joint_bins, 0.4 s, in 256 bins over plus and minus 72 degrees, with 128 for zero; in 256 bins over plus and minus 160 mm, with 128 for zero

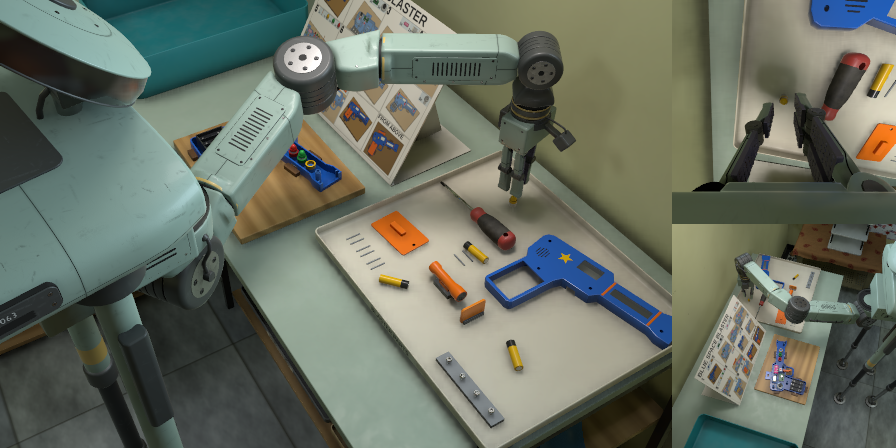R joints -25 108 96 69 72 91 41, 837 -109 69, 0 0 -100, -99 -10 0, 26. Torso joints 554. Base. Camera -41 -734 1004, 43 56 -71, 78 -62 -3

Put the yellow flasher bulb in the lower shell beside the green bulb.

127 125 130 130 130 124 127 55 128 128 128 128
